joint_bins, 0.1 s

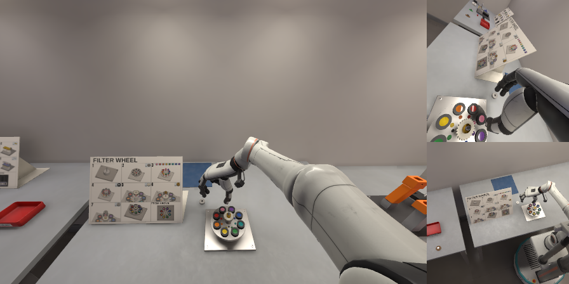R joints -1 -10 119 20 68 -98, 480 131 119, -1 -1 -100, 46 89 -1, 79, tips 22 19 177, 34 120 178, 9 117 178, -14 57 94, -30 55 84. Torso joints 384. Base. Camera 32 154 629, 88 -2 -47, -3 -100 0

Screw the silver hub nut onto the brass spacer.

126 130 127 128 122 136 114 128 130 128 128 125 128 128 125 128 128 128 128 128 128 128 128 128 128 128
